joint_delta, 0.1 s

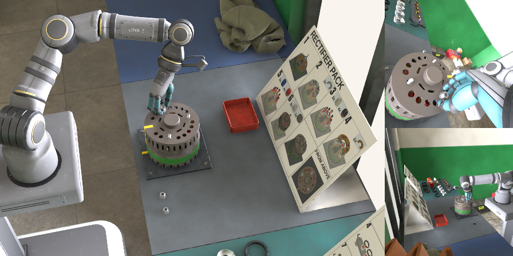R joints 119 -59 101 81 26 106 122, 432 47 132, 0 -1 -100, -78 -63 0, 21, tips 13 22 104, 20 56 105, 5 56 105. Torso joints 495. Base. Camera 315 -1001 1279, 12 64 -76, 98 -21 -2

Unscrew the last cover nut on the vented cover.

R501500500499500500499495t500504500i500498500m500497500
